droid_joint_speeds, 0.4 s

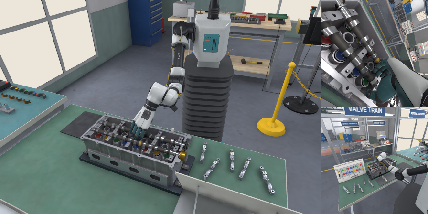R joints 42 0 72 -23 -84 0, 608 -315 146, -18 -34 -92, 97 -20 -12, 49, tips 16 16 124, 21 81 124, 5 77 124, -12 81 121, -28 77 110. Torso joints 365. Base. Camera 1386 -72 853, -81 -15 -57, -17 99 -3

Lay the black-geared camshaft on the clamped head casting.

[0.09, -0.01, 0.08, 0.00, -0.16, -0.07, 0.50, -0.002, 0.001, 0.002, -0.001, -0.013, 0.004, -0.003, -0.001, 0.004, 0.000, -0.005, 0.000, 0.000, 0.000, 0.000, 0.000, 0.000, 0.000, 0.000]
